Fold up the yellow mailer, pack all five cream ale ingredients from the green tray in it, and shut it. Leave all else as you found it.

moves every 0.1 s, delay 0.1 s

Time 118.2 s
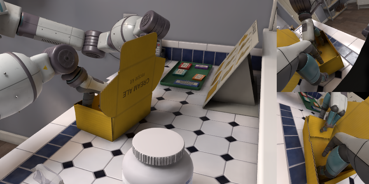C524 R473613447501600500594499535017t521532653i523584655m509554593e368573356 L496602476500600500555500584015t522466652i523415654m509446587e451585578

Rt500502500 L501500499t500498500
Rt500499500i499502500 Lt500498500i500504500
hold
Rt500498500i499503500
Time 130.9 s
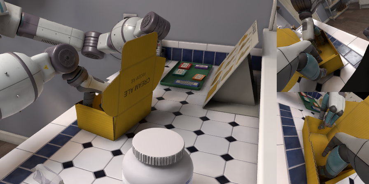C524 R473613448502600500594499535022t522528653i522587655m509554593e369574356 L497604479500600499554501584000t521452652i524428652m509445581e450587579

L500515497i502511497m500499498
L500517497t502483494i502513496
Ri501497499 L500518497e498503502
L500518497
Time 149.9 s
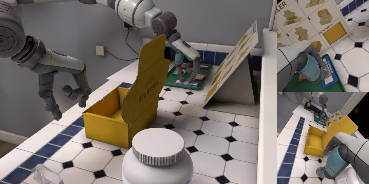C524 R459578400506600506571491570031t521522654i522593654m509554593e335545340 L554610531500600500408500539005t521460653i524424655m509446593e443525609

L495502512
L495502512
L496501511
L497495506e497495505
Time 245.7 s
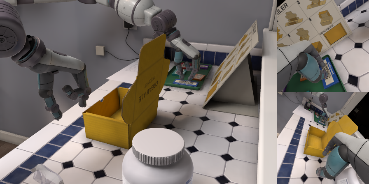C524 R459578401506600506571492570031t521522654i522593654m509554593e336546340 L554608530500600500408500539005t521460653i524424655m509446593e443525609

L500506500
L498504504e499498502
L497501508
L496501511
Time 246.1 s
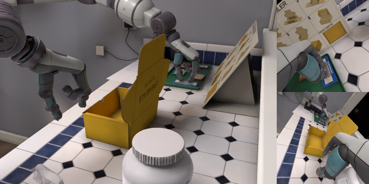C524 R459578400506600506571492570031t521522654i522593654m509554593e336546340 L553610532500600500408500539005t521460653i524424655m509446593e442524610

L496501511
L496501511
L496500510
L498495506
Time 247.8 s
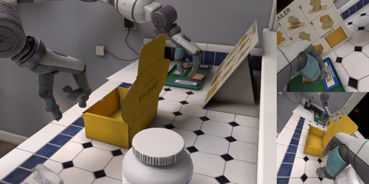C524 R459578400506600506571492570031t521522654i522593654m509554593e336546340 L554604529500600500408499539005t521460653i524424655m509446593e442522609

hold
hold
L500505500
L500508501
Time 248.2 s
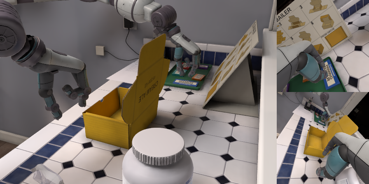C524 R459578400506600506571492570031t521522654i522593654m509554593e336545340 L554604529500600500408500539005t521460653i524424655m509446593e442522609

L500510503
L500509503
L500508502
L500507500
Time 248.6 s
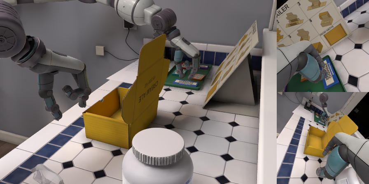C524 R459578401506600506571492570031t521522654i522593654m509554593e336546340 L554608530500600500408500539005t521460653i524424655m509446593e442524609

L500506499
L500506500
L499503504
L497501508
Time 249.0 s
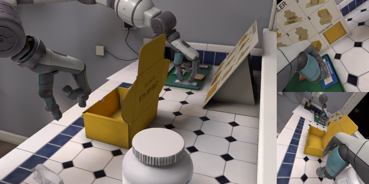C524 R459578400506600506571492570031t521522654i522593654m509554593e336545340 L554610530500600500408500539005t521460653i524424655m509446593e442525609

L495501511
L495501512
L496501511
L496500509
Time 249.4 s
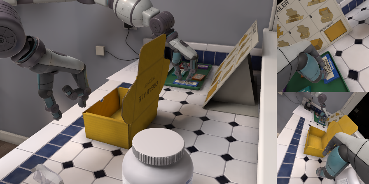C524 R459578401506600506571491570031t521522654i522593654m509554593e336546340 L552610535500600500408500539005t521460653i524424655m509446593e440525613

L498495506
L499488502e498493503
L500484499e498491502
L500485499
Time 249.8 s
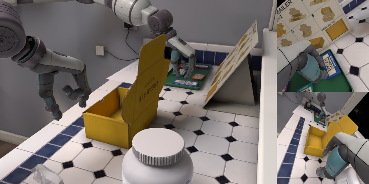C524 R459578401506600506571492570031t521522654i522593654m509554593e336546340 L551606537500600500408500539005t521460653i524424655m509446593e439523615

L501490500
hold
hold
hold
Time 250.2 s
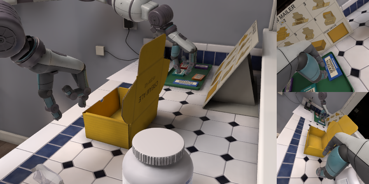C524 R459578401506600506571492570031t521522654i522593654m509554593e336546340 L551603537500600500408500539005t521460653i524424655m509446593e439522615

L505500486
L509499474
L508500478
hold
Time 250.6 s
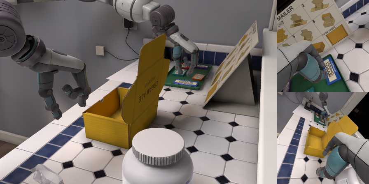C524 R459578400506600506571492570031t521522654i522593654m509554593e336545340 L554603529500600500408500539005t521460653i524424655m509446593e442523609

L500500500500499500500
hold
hold
hold
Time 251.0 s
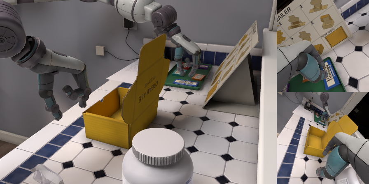C524 R459578401506600506571492570031t521522654i522593654m509554593e336545340 L554603530500600500408500538005t521460653i524424655m509446593e442522609

hold
L501504500
L500508501
L499510502500501500500
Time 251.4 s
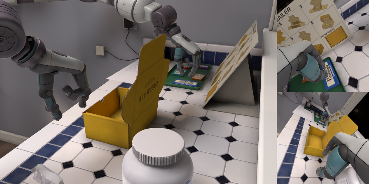C524 R459578400506600506571492570031t521522654i522593654m509554593e336545340 L554604529500600500408499538005t521460653i524424655m509446593e443523609

L500509501
L500508501
L500507500
L500507500
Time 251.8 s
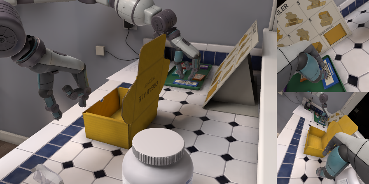C524 R459578401506600506571492570031t521522654i522593654m509554593e336545340 L554608530500600500408500539005t521460653i524424655m509446593e443525609

L500506500
L498503504e498498503
L497501509e496497506
L496501511e495498508
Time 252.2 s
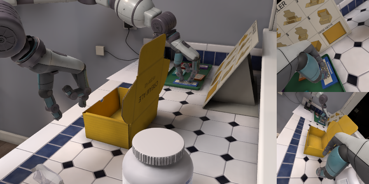C524 R459578400506600506571492570031t521522654i522593654m509554593e336546340 L553610531500600500408500539005t521460653i524424655m509446593e442524610

L496501511
L496501510
L496500510
L498495506
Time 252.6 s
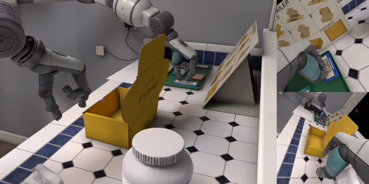C524 R459578400506600506571491570031t521522654i522593654m509554593e336546340 L552610535500600500408500539005t521460653i524424655m509446593e440524613

L499488503
L500484500
L500485499
L500492499
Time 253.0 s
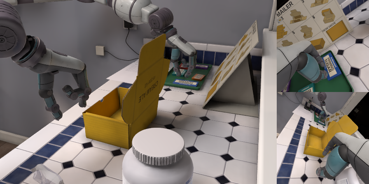C524 R459578401506600506571492570031t521522654i522593654m509554593e336546340 L551605537500600500408500539005t521460653i524424655m509446593e439523614

hold
L500500500
L500500500
hold
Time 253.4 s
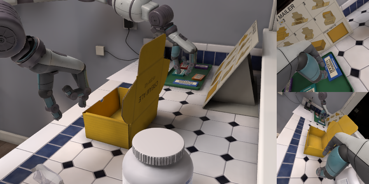C524 R459578401506600506571492570031t521522654i522593654m509554593e336546340 L551604536500600500408500539005t521460653i524424655m509446593e439523615

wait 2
L499500500
hold
L500500501
hold
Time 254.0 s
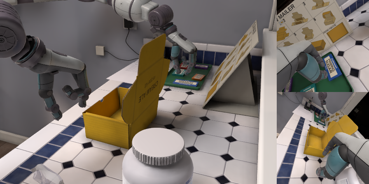C524 R459578401506600506571492570031t521522654i522593654m509554593e336546340 L551604537500600500408500539005t521460653i524424655m509446593e439523615

hold
L505500486
L510500475
L508500478
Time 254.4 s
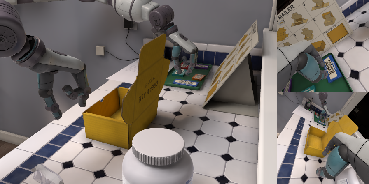C524 R459578401506600506571492570031t521522654i522593654m509554593e336546340 L553603531500600500408500539005t521460653i524424655m509446593e441523611

hold
hold
hold
hold
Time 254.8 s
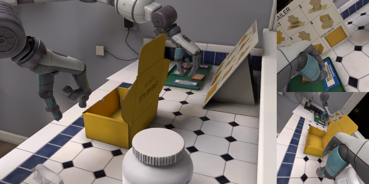C524 R459578401506600506571492570031t521522654i522593654m509554593e336546340 L554603530500600500408500539005t521460653i524424655m509446593e442523609

hold
L501504500e500497499
L501508501
L500509502
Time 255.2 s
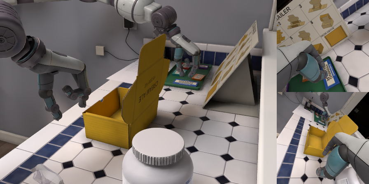C524 R459578400506600506571491570031t521522654i522593654m509554593e336545340 L554605530500600500408500539005t521460653i524424655m509446593e442522609

L499511502
L500508501
L500507500
L500506500
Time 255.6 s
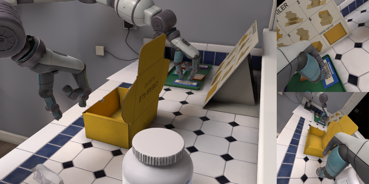C524 R459578401506600506571492570031t521522654i522593654m509554593e336545340 L554609530500600500408499539005t521460653i524424655m509446593e443524609

L500506501
L499503504
L497501508
L496501511
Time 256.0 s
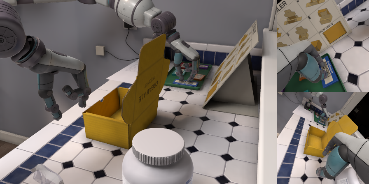C524 R459578400506600506571492570031t521522654i522593654m509554593e336545340 L553610532500600500408500539005t521460653i524424655m509446593e442525610

L495501512
L495501511
L496500509
L498495506
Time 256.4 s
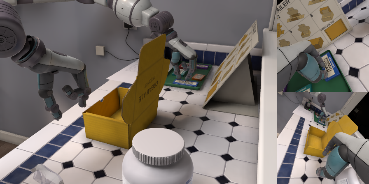C524 R459578401506600506571492570031t521522654i522593654m509554593e336546340 L551610536500600500408500539005t521460653i524424655m509446593e439525613

L500488502
L500484499
L500485499
L500491500
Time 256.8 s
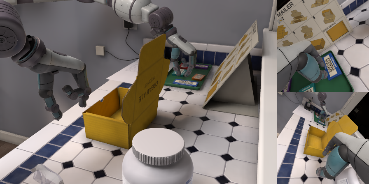C524 R459578400506600506571492570031t521522654i522593654m509554593e336545340 L551604537500600500408500539005t521460653i524424655m509446593e439523615

L500496500
hold
hold
L505500486500501500500e508496489
L509500474
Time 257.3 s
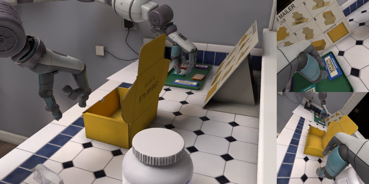C524 R459578401506600506571492570031t521522654i522593654m509554593e336546340 L551604537500600500408500539005t521460653i524424655m509446593e439523613

L507500477500501500500
L503500492
hold
hold
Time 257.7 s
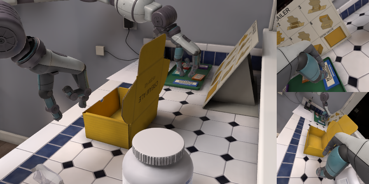C524 R460578400506600506571492570031t521522654i522593654m509554593e336546340 L554604529499600500408499540005t521460653i524424655m509446593e442522609

hold
hold
L500505499
L500508500
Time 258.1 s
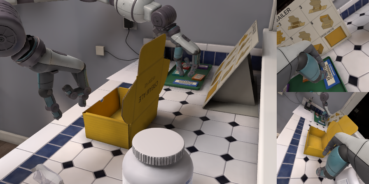C524 R459578401506600506571492570031t521522654i522593654m509554593e336546340 L553603530500600500408500540005t521460653i524424655m509446593e442523609

L500510502500499500500
L500509502
L499508501
L500507500
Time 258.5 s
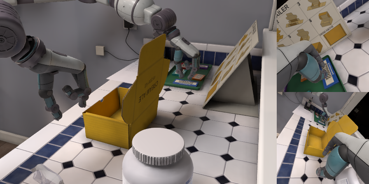C524 R459578401506600506571492570031t521522654i522593654m509554593e336546340 L553608530500600500408500539005t521460653i524424655m509446593e442524609

L500506500
L500506501
L498504504
L497502508
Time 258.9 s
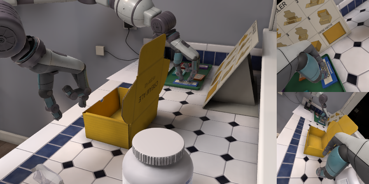C524 R459578400506600506571492570031t521522654i522593654m509554593e336546340 L553610530500600500408500539005t521460653i524424655m509446593e442525609

L496501511
L496501512
L496501511
L496500510
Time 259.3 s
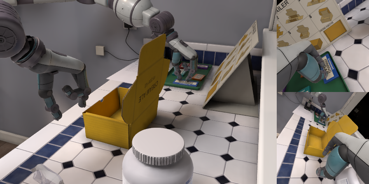C524 R459578401506600506571492570031t521522654i522593654m509554593e336546340 L551610535500600500408500539005t521460653i524424655m509446593e440525613

L498495507e496495505
L499489502
L500484499
L500485499
